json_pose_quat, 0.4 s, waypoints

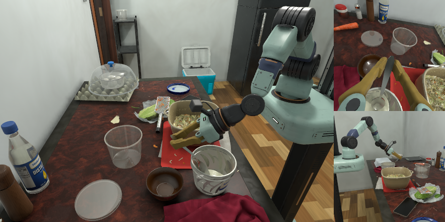R 464 129 906, 78 -21 -59, -26 -97 0, 13. Camera 534 583 1281, -8 -85 -51, -100 10 -1
{"arm": {"position": [0.464, 0.129, 0.906], "rotation": [0.060, 0.883, -0.116, 0.451], "gripper": 0.013}}

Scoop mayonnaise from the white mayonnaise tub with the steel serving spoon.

{"arm": {"rotation": [0.059, 0.884, -0.115, 0.450], "gripper": 0.000}}
